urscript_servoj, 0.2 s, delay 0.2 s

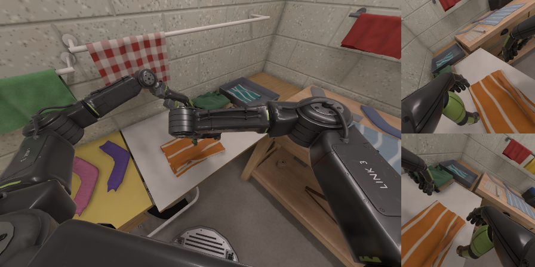R joints 92 -4 -96 96 58 -108 139, 446 79 170, 14 11 -98, 77 -64 4, 65, tips 15 7 124, 21 87 125, 3 86 126, -13 87 122, -27 89 109. L joints 74 48 -69 82 99 -63 -17, 558 196 171, -11 -14 -98, -67 75 -3, 65, tips 15 -7 124, 21 -87 125, 4 -87 125, -13 -87 122, -27 -89 109. Torso joints 441. Base. Head 12 48. Camera 101 19 588, 65 14 -75, 21 -98 0
servoj([1.6058, -0.0639, -1.6756, 1.6805, 1.0200, -1.8795, 2.4291]) # right
rq_move(83) # right
set_thumb([0.015, 0.007, 0.124]) # right
set_index([0.021, 0.087, 0.125]) # right
set_middle([0.003, 0.086, 0.126]) # right
set_ring([-0.013, 0.087, 0.122]) # right
set_little([-0.027, 0.089, 0.109]) # right
servoj([1.2962, 0.8415, -1.2054, 1.4369, 1.7237, -1.0953, -0.3045]) # left
rq_move(83) # left
set_thumb([0.015, -0.007, 0.124]) # left
set_index([0.021, -0.087, 0.125]) # left
set_middle([0.004, -0.087, 0.125]) # left
set_ring([-0.013, -0.087, 0.122]) # left
set_little([-0.027, -0.089, 0.109]) # left
set_torso([0.441])
set_base([0.000, 0.000, 0.0000])
set_head([0.2081, 0.8377])

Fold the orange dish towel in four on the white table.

servoj([1.5948, -0.0651, -1.6834, 1.6788, 1.0096, -1.8747, 2.4328]) # right
set_middle([0.004, 0.086, 0.126]) # right
set_ring([-0.013, 0.088, 0.122]) # right
servoj([1.2792, 0.8414, -1.1952, 1.4352, 1.7169, -1.0923, -0.3121]) # left
set_middle([0.004, -0.086, 0.126]) # left
set_torso([0.418])
set_base([0.000, 0.000, -0.0003])
